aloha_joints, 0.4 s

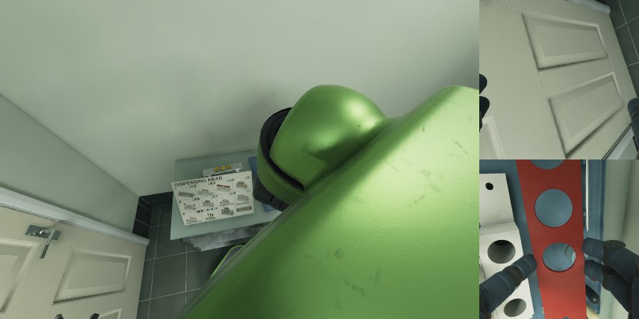R joints 78 18 73 -10 -105 -42, 207 -715 141, 33 -22 -92, 72 -57 40, 40, tips 0 -29 145, 12 29 146, -12 29 146. L joints 36 -13 114 2 -96 -20, 427 421 197, 68 18 -71, -68 -18 -71, 126, tips 0 75 145, 12 -74 147, -12 -74 147. Torso joints 828. Base. Head -52 55. Camera 76 -59 1003, 35 -45 -82, -79 -61 0
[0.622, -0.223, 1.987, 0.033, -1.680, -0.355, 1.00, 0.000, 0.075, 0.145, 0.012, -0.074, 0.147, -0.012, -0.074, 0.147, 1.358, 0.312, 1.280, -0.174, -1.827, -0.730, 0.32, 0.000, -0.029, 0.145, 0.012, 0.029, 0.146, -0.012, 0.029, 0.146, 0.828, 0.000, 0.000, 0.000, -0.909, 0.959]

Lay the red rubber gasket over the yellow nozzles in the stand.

[0.623, -0.223, 1.987, 0.033, -1.680, -0.355, 1.00, 0.000, 0.075, 0.145, 0.012, -0.074, 0.147, -0.012, -0.074, 0.147, 1.199, 0.347, 1.220, -0.114, -1.803, -0.561, 0.20, 0.000, -0.008, 0.138, 0.012, 0.011, 0.141, -0.012, 0.011, 0.141, 0.828, 0.000, 0.000, 0.000, -0.907, 0.959]
